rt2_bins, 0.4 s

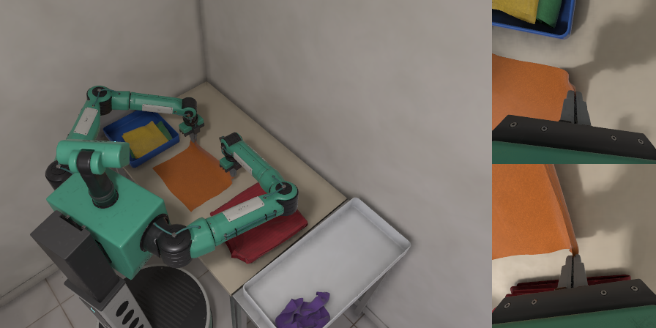R 588 -118 78, -1 0 -100, 95 -30 -1, 1. L 660 156 77, 0 0 -100, 95 -30 0, 2. Base. Camera -300 -748 1543, 52 33 -79, 53 -85 0

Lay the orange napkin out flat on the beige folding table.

0 161 118 99 127 127 132 255 159 117 103 129 127 131 253 128 128 128
